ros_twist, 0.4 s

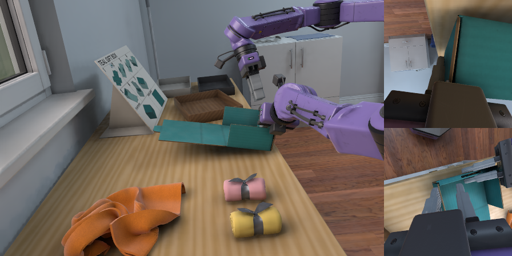R 533 -61 897, -30 31 -90, -33 85 40, 30. L 499 16 830, 42 -71 -57, 91 33 26, 15. Base. Camera 364 884 1172, 36 -86 -35, -93 -35 -11

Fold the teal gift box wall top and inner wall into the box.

right_twist: {linear: {x: 0.003, y: 0.006, z: 0.002}, angular: {x: -0.01, y: -0.05, z: 0.00}}
right_gripper: {position: 0.030}
left_twist: {linear: {x: 0.002, y: 0.004, z: -0.006}, angular: {x: 0.00, y: 0.00, z: 0.00}}
left_gripper: {position: 0.009}
cmd_vel: {linear: {x: 0.000, y: 0.000}, angular: {z: 0.000}}
